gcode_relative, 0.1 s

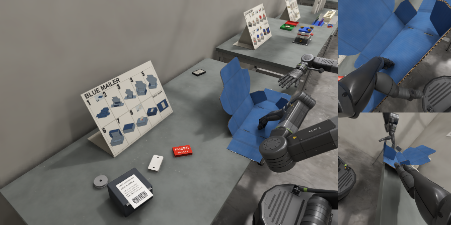R 364 -392 796, 8 38 -92, 20 90 38, 29, tips 56 104 75, 27 143 97, 4 153 102, -18 145 98, -40 123 85. L 314 55 804, -16 3 -99, -97 19 16, 96, tips 61 16 111, 21 -104 124, 4 -106 123, -13 -107 122, -28 -104 102. Base. Camera 198 1049 1550, 48 -64 -60, -79 -61 1

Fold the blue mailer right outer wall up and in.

T1 G91 G1 X-0.6 Y-2.0 Z-11.8 A-0.5 B0.0 C-0.4 S29.1
